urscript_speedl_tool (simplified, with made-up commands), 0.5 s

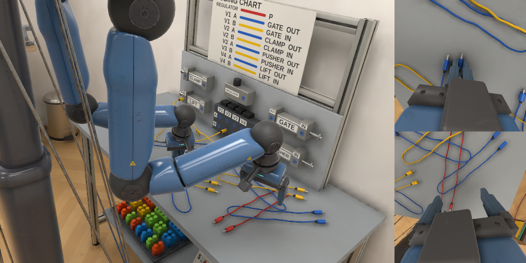R 226 572 734, 17 94 30, 86 0 -50, 94. L -23 686 1054, -9 94 33, 97 0 25, 12. Base. Camera 702, 4 48 88, 100 -8 0

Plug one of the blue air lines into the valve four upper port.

right: speedl(in_tool([0.000, 0.000, 0.000, 0.00, 0.00, 0.00]), a=5)
right: rq_move(0)
left: speedl(in_tool([0.028, 0.024, -0.065, -0.04, 0.00, 0.12]), a=5)
left: rq_move(255)
set_base([0.000, 0.000, 0.000])
